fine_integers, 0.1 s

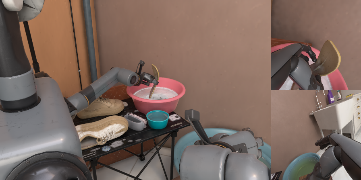R 465 -86 763, 32 78 -54, 94 -32 10, 96, tips 17 -13 122, 29 106 123, 6 107 125, -18 107 121. L 662 625 612, 88 -15 -44, -11 -99 12, 22, tips 17 -20 108, 26 -72 109, 6 -44 73, -13 -40 65. Camera 86 -448 1124, 35 84 -42, 92 -40 -3
46537,-8587,76289,-19052,-14487,-11349,9600,1685,-1260,12197,2905,10595,12350,560,10687,12460,-1797,10678,12109,66169,62480,61214,25421,-455,15629,2156,1747,-1990,10797,2628,-7222,10900,560,-4369,7314,-1312,-4011,6521

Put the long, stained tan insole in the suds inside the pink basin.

46530,-8590,76283,-19042,-14488,-11359,9600,1683,-1259,12197,2905,10594,12350,560,10686,12460,-1797,10676,12109,66671,62487,59209,25948,-434,14837,1994,1725,-2106,10737,2627,-7100,10869,560,-4370,7324,-1317,-4022,6466
